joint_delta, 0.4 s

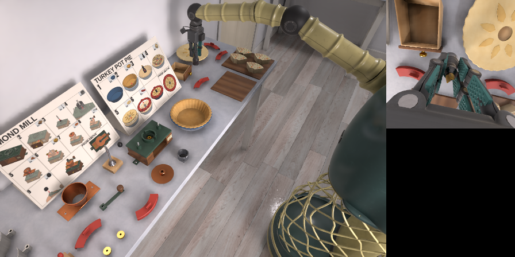R joints 115 -2 -1 40 2 -75 1, 1029 -186 973, 0 0 -100, 0 -100 0, 21. Torso joints 555. Base. Camera 314 902 1822, 37 -55 -75, -83 -56 0

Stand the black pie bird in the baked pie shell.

R542482506552505509515489
